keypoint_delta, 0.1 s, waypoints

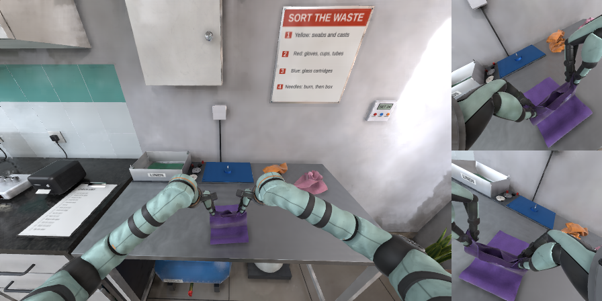R 57 468 380, -37 92 -12, 7 16 98, 0, tips 10 33 105, 18 42 105, 2 41 106. L -48 470 370, 36 92 -14, 2 -16 -99, 0, tips 13 -32 105, 16 -43 106, 4 -40 106. Base. Head 1 27. Camera 598, 0 50 87, 100 0 0

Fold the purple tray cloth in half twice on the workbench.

R496473452508502498507502498t505523491i498485493m501493496 L502473451495502501496501501t502478490i500516493m500507496 B500499500 E501500
